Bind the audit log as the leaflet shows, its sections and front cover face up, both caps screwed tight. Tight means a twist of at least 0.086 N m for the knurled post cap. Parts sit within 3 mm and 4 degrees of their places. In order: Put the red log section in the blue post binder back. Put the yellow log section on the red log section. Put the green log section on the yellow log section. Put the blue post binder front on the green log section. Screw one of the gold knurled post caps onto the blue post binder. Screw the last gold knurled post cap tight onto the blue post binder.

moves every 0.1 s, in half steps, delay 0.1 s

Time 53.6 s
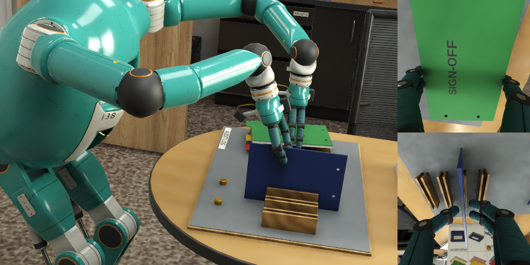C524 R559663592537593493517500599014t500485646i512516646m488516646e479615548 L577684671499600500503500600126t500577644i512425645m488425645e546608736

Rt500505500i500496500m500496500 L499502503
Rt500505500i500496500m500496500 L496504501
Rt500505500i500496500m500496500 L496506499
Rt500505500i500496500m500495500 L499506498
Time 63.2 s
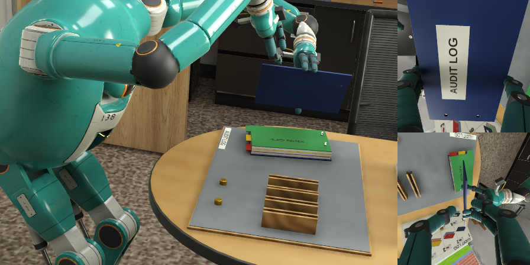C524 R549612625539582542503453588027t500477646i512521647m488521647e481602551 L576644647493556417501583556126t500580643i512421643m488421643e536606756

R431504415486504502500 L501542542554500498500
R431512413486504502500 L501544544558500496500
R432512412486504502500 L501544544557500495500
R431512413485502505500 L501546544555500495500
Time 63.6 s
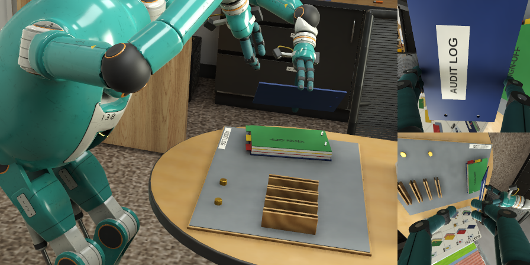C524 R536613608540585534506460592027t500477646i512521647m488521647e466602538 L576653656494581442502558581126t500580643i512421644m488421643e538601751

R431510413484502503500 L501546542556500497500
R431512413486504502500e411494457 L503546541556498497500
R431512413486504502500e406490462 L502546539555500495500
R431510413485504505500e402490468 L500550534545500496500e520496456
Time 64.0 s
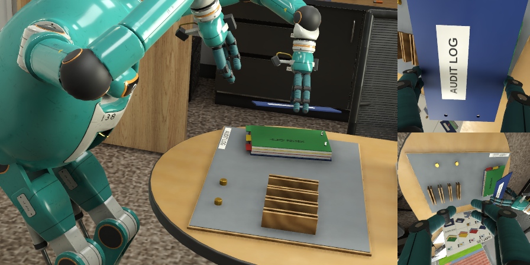C524 R521616589540589524509470595027t500477646i512521647m488521647e447601529 L577664666497598479502521598126t500580643i512421644m488421643e542600742

R431508413484504503500 L500550525533500498500e516502464
R431510413486504502500 L500552515518500498500
R431514413486504502500 L497554505
R431512415484504503500 L498540501502500499500
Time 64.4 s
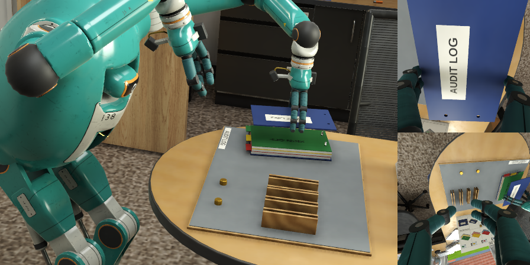C524 R506618570539591513512480597027t500477646i512521647m488521647e423598525 L577675671499600499502501600126t500580643i512421644m488421643e545602737

R431510415484502503500 L500526500
R431510413487502504500 L500512500
R432510412486504502500
R434510416486504502500e396448556
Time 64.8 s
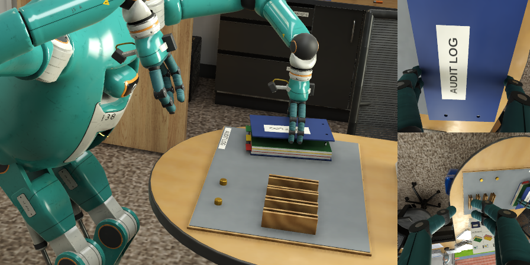C524 R490621548538593501515492599027t500477646i512521647m488521647e397588532 L577680671499600500502500600126t500580643i512421643m488421643e545603736

R439508425488504502500
R455506443490504501500
R471504461
R485502480496500501500
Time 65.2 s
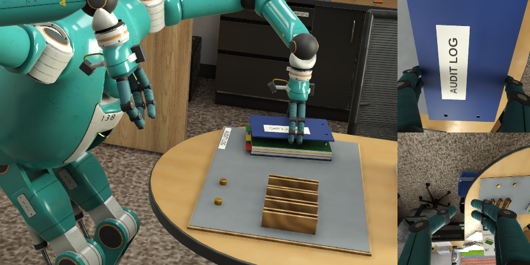C524 R479623535537593494517499599027t500477646i512521647m488521647e384581541 L577680671500600500502500600126t500580643i512421643m488421643e545604737

hold
hold
hold
hold
hold
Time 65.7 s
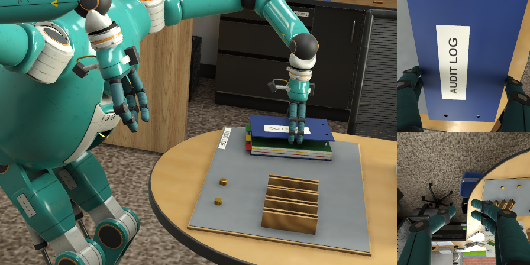C524 R479623534537593493517500599027t500477646i512521647m488521647e383581541 L577680671500600500502500600126t500580643i512421643m488421643e545604737

R501502502
hold
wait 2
L499506498500502500500
L499512498498502501500
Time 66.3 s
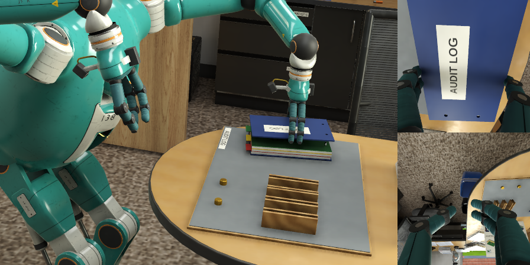C524 R479623535537593493517500599027t500477646i512521647m488521647e383581541 L577680671500600500503500600126t500580643i512421643m488421643e545604736

L500516500498502501500
L502514499498502501500
L499514498
L497510499
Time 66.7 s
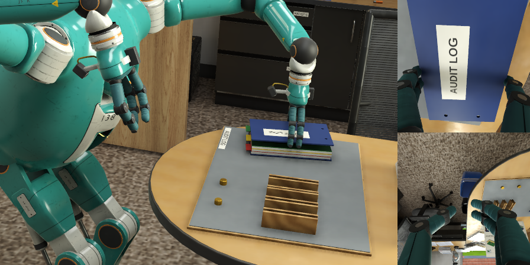C524 R479623535537593493517500599027t500477646i512521647m488521647e383581541 L577684671499600499504502600126t500580643i512421643m488421643e546606736

L499506498
L501502497
L502502499
L503502503
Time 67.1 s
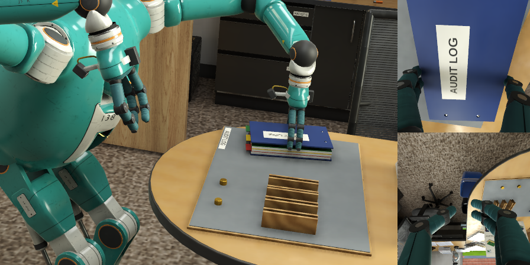C524 R479623535537593493517500599027t500477646i512521647m488521647e383581541 L577685671499600499504502600126t500580643i512421644m488421643e546606736

hold
L499500503
L496504501
L496506499
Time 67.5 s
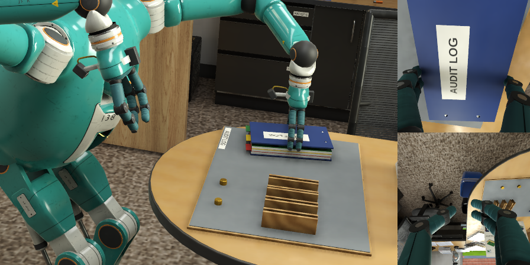C524 R479623535537593493517500599027t500477646i512521647m488521647e383581541 L577685671499600498504502600126t500580643i512421644m488421643e546606736

L499508496
L501506497
L502504499
L503504501
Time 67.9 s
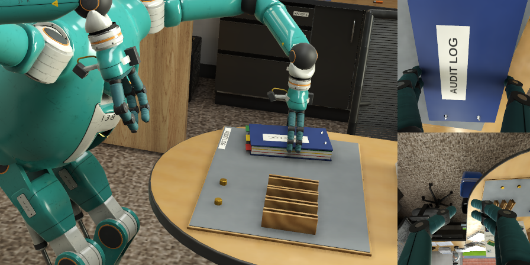C524 R479623535537593493517500599027t500477646i512521647m488521647e383581541 L577687671499600499504501600126t500580643i512421644m488421643e546607736

L501502504
L499502504
L499502503
L497502499
hold
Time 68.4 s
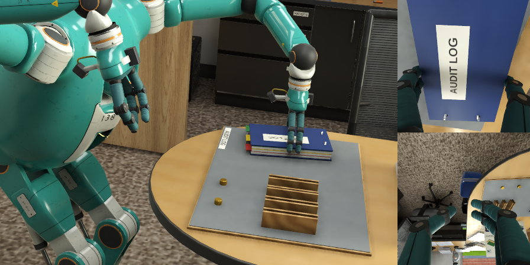C524 R479623535537593493517500599027t500477646i512521647m488521647e383581541 L577687671499600499504501600126t500580643i512421644m488421643e546607736

hold
L500502500
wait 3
L500500500t500471508i500523507m500522507
Lt500491504i500508503m500507503
Lt500501500i500499500m500499500
Lt500502500i500498499m500498499
Lt500502499i500497498m500497498
Lt500502498i500496497m500496497
Lt500512490i500487491m500486491
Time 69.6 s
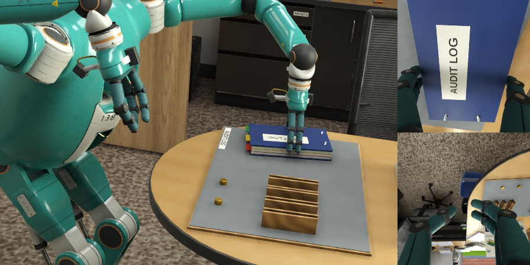C524 R479623535537593493517500599027t500477646i512521647m488521647e383581541 L577687671499600499504501600126t500584641i512418642m488418642e546607736

hold
L500498500t500508494i500493495m500492495
L500490500m500499498
L500478500t500499501
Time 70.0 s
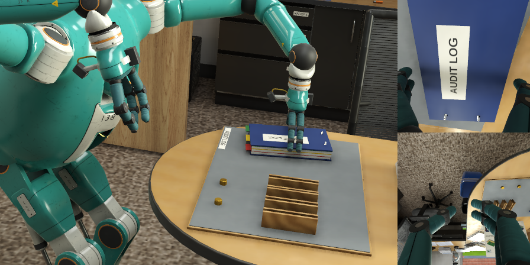C524 R479623535537593493517500599027t500477646i512521647m488521647e383581541 L577686671499600499504502600126t500594633i512408635m488407635e546607736

L500466500m500501500
L500460500e497474503
L499466498e497478499
L500476500
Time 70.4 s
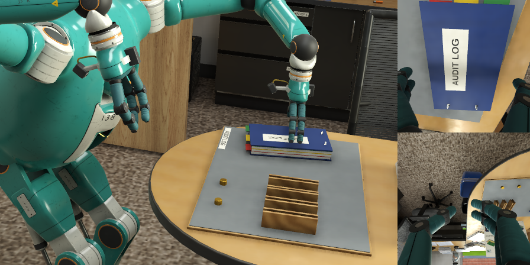C524 R479623535537593493517500599027t500477646i512521647m488521647e383581541 L577678671499600498504502600126t500593634i512408635m488408635e545603737

L500488500
hold
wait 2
Lt500499501i500501501m500501501
Lt500495504i500505504m500505504
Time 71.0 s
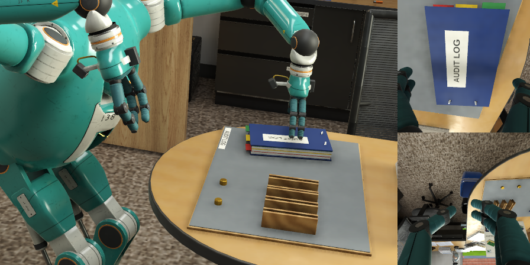C524 R479623535537593493517500599027t500477646i512521647m488521647e383581541 L577677671499600498504502600126t500593634i512408635m488408635e545602737

Lt500489508i500512508m500511508
Lt500485510i500516510m500515510
Lt500486508i500514508m500514508
Lt500491505i500509505m500509505
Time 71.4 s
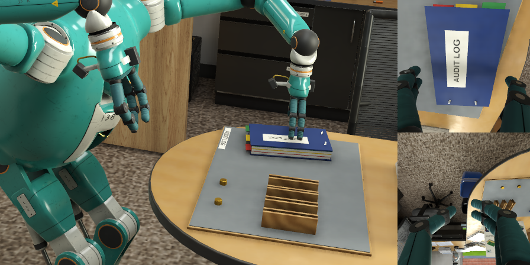C524 R479623535537593493517500599027t500477646i512521647m488521647e383581541 L577677671499600498504502600126t500578644i512423645m488423645e545602737

hold
hold
Lm500501501
L496500493500502500500t500492500i500509500m500510501
L488500481500506500500t500488500i500513500m500513500
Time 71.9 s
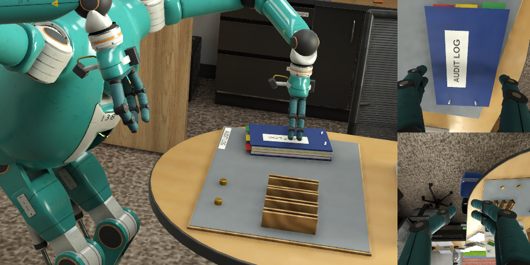C524 R479623535537593493517500599027t500477646i512521647m488521647e383581541 L577677671499600498504502600126t500575646i512426646m488426646e545602737

L477500459500512500500t500489500i500512500m500512500
L463500436500518500500t500491500i500511500m500510500
L452500421502522499500t500493500i500512500m500511500
L444500411502526499500t500494500i500512500m500512500
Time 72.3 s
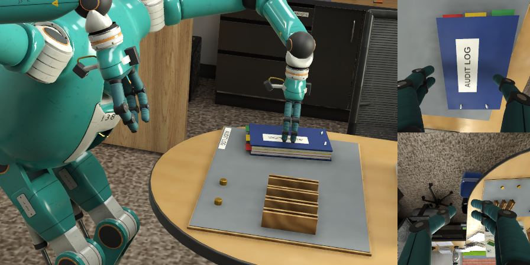C524 R479623535537593493517500599027t500477646i512521647m488521647e383581541 L571677661499600499514501599103t500561646i512442647m488441647e548603728

L441500407500526500500t500494500i500512500m500511500
L443500407498526501500t500493500i500512495m500511497e509498422
L443500407500528500500t500493499i500512490m500512492e505502417
L443500405500528500500t500492499i500513484m500512487e501504410
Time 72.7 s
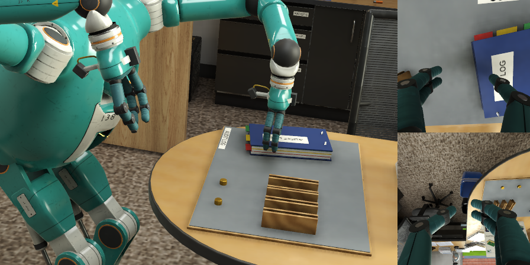C524 R479623535537593493517500599027t500477646i512521647m488521647e383581541 L559677641499600499533501594080t500553646i512458644m488456645e550604711

L443500405500526500500t500491497i500511488m500512486
L443500407500526500500t500491494i500511493m500511491
L443500407497526499500t500490491i500509498m500511496
L443500407497526499500t500488487i500505500m500503499
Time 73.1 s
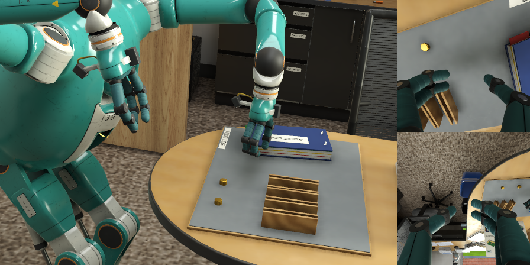C524 R479623535537593493517500599027t500477646i512521647m488521647e383581541 L546677620499600500552500586054t500542642i512472631m488471631e547605691

L443500407500528500500t500489489i500504500m500505500
L443500407500528500500t500491493
L443500407499526498500t500493498m500503500
L444500409497526499500t500494500
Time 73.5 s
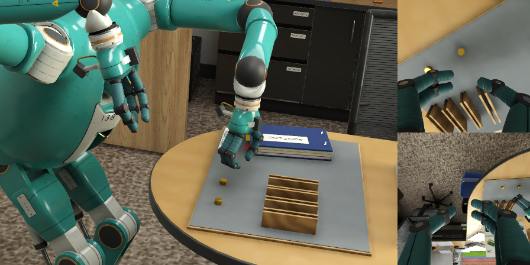C524 R479623535537593493517500599027t500477646i512521647m488521647e383581541 L534677600499600501568500573036t500529629i512477631m488476631e540608671

L451508419498522501500t500503502i500502499m500503499
L463518436500518500500t500498500i500499500m500500499
L475530460499512498500i500499500
L488540481497506499500t500496499i500499500m500499500
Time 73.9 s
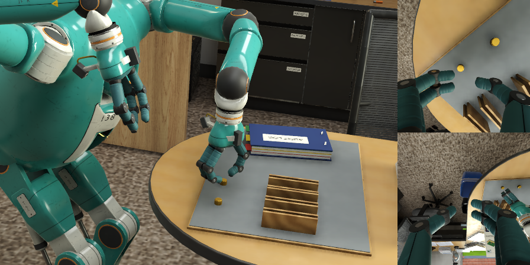C524 R479623535537593493517500599027t500477646i512521647m488521647e383581541 L524680585499600501578500562033t500527630i512477630m488478630e530612657

L498540494
L499530498
L500518500
L500508500
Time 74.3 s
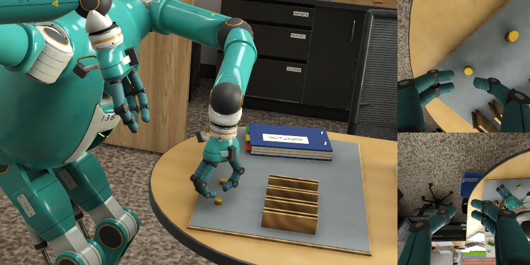C524 R479623535537593493517500599027t500477646i512521647m488521647e383581541 L523687583499600500579500561030t500524630i512477630m488477630e530615656

hold
hold
L501502502
L500504506
L501508508
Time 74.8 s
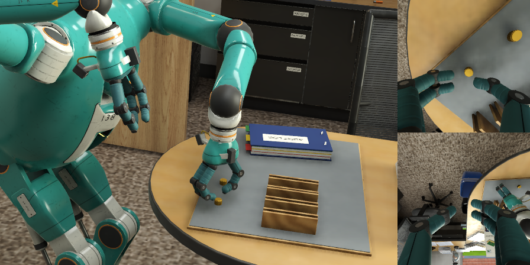C524 R479623535537593493517500599027t500477646i512521647m488521647e383581541 L523688584500600500579501561030t500524630i512477630m488477630e530616657

L501508508
L501508508
L501508508
L499508509
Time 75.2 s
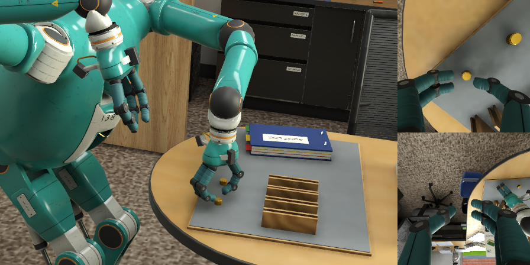C524 R479623535537593493517500599027t500477646i512521647m488521647e383581541 L523690585500600500579500561030t500524630i512477630m488477630e531616658

L501508508
L500508506
L501508504
L502510499
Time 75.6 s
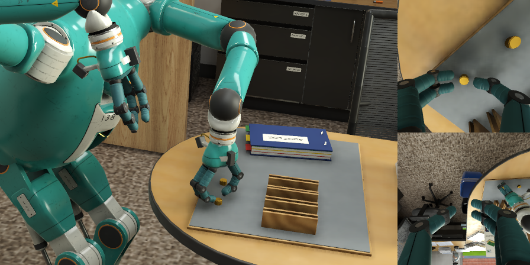C524 R479623535537593493517500599027t500477646i512521647m488521647e383581541 L523692587500600500579500561030t500524630i512477630m488477630e532617659

L505510496
L503510497
L504508499
L504508499
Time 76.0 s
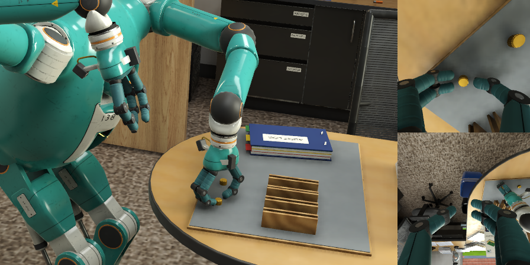C524 R479623535537593493517500599027t500477646i512521647m488521647e383581541 L524694586499600500579501561030t500524630i512477630m488477630e532618659

L503510497
L503510497
L503510497
L500500500
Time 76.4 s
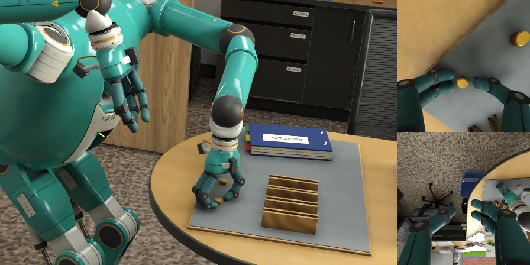C524 R479623535537593493517500599027t500477646i512521647m488521647e383581541 L525695586500600500579500561030t500524629i512477630m488477630e531619658

Li500500501m500500501
hold
hold
hold
hold
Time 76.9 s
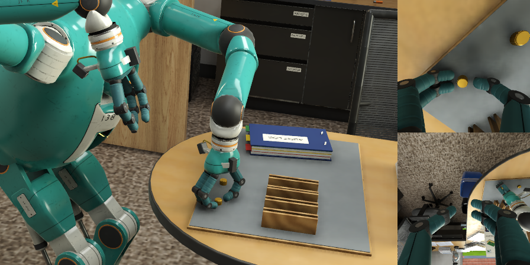C524 R479623535537593493517500599027t500477646i512521647m488521647e383581541 L524695586500600500579500561029t500523630i512478631m488478631e531619658

L500500500t500495500i500505500m500505500
L500498500
Li500505500m500505500
Lt500497500i500505500m500505500
Lt500498500i500505500m500505500
Lt500498500i500505500m500505500
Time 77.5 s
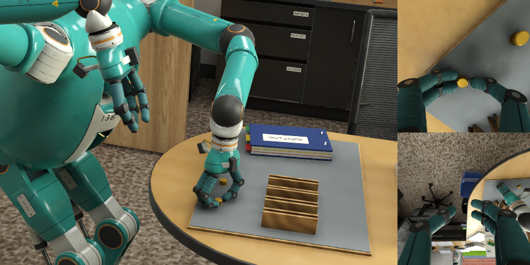C524 R479623535537593493517500599027t500477646i512521647m488521647e383581541 L524695586500600500579500561017t500518630i512484631m488484631e531619658

Lt500497500i500505500m500505500
Lt500496500i500505500m500505500
Lt500496500i500505500m500505500
Lt500500499i500501499m500501499
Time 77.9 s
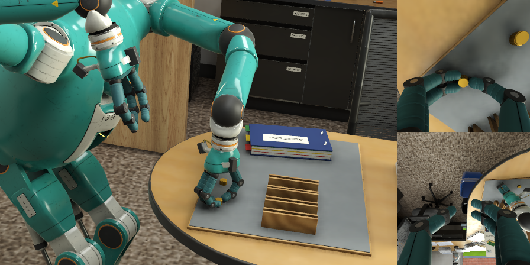C524 R479623535537593493517500599027t500477646i512521647m488521647e383581541 L524695586500600500579500561011t500516630i512488631m488488631e531619658

Lt500498498i500502498m500502498
Lt500495496i500504497m500505497
L500498500t500492496i500506497m500506497
L498490501
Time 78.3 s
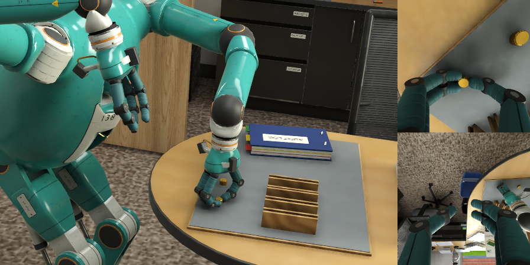C524 R479623535537593493517500599027t500477646i512521647m488521647e383581541 L524695586500600500579500561009t500515629i512489630m488489631e531619658

L500480500500498500500i500507497m500507497
L500462500
L503448501500496500500m500507496
L513444515500488500500
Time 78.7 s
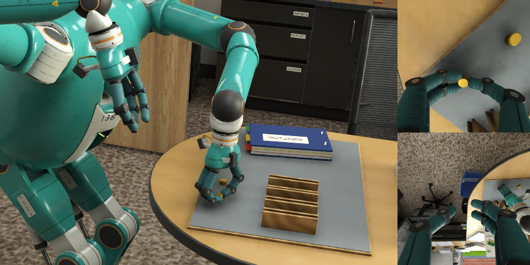C524 R479623535537593493517500599027t500477646i512521647m488521647e383581541 L524689586500600500579500562009t500515629i512489631m488489631e532615659

L525450532501480502500
L542466554501474502500
L556482572499468503500
L566494584499466503500
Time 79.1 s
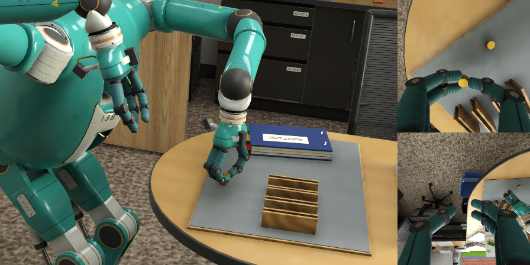C524 R479623535537593493517500599027t500477646i512521647m488521647e383581541 L531679594499600499568501574009t500515629i512489631m488489631e540609671

L570498589501464502500
L570500589500464500500
L572500588498464501500
L573500590498466501500
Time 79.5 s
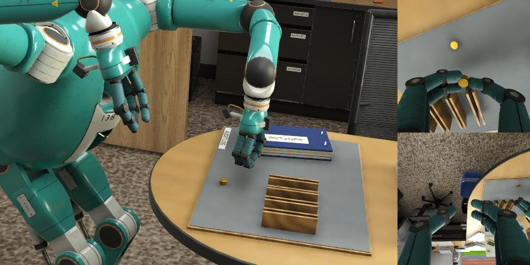C524 R479623535537593493517500599027t500477646i512521647m488521647e383581541 L546679613499600498546502589009t500515629i512489631m488489631e548608691

L571502591501466502500
L570502589501464502500
L570500589500464500500
L570500589500464500500e499488576
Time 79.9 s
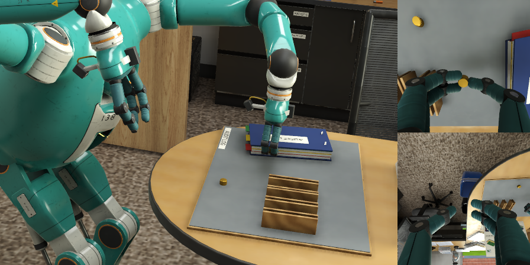C524 R479623535537593493517500599027t500477646i512521647m488521647e383581541 L562679633499600496521504598009t500515629i512489631m488489631e550607709

L572500588498466501500
L572500588498466501500
L570500589500464500500
L572500588499464498500
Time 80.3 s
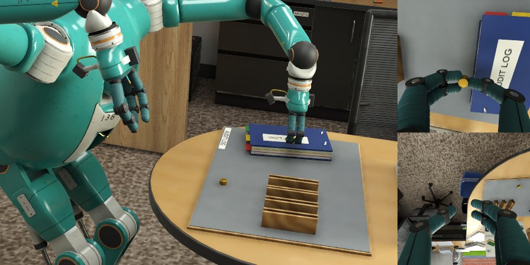C524 R479623535537593493517500599027t500477646i512521647m488521647e383581541 L577679652500600495495505600009t500515629i512489631m488489631e549606724

L572500588499466498500
L569500587499466498500
L566502582499466498500
L555508569500472500500
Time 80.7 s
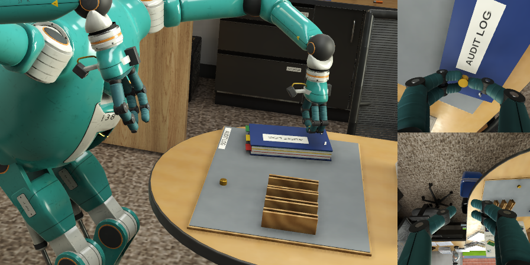C524 R479623535537593493517500599027t500477646i512521647m488521647e383581541 L592679671502600494469506595009t500515629i512489631m488489631e547607733

L538512549500480500500
L521514527
L509512510499496498500
hold
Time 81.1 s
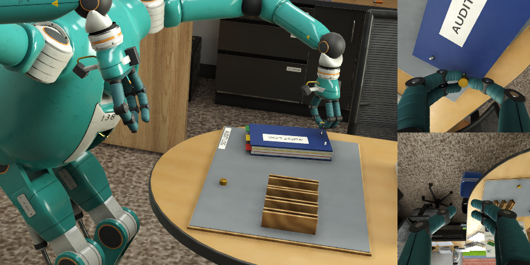C524 R479623535537593493517500599027t500477646i512521647m488521647e383581541 L600682680502600494458506591009t500515629i512489631m488489631e546609735

hold
hold
L500502500
L500508500
L499512498
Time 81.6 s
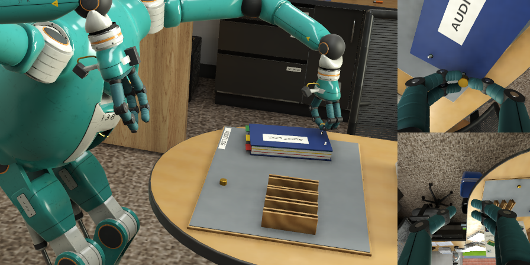C524 R479623535537593493517500599027t500477646i512521647m488521647e383581541 L600683680503600494458507590009t500515629i512489631m488489631e546609735

L499510498
L500508500
L500508500t500494498i500507495m500508495
L500508500
